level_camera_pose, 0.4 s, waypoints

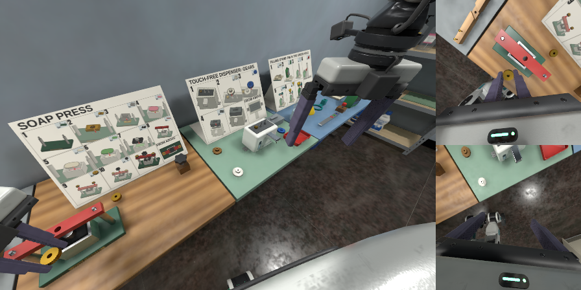R 239 232 257, 0 100 0, 100 0 2, 128. L -344 372 58, 0 100 1, 7 -1 100, 29. Base. Camera 1279, 0 70 72, 100 0 0
R560558314500600500600500502128 L414593264500600501507499600029 B500500500

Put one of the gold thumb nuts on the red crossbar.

L400587265500600500448500585000
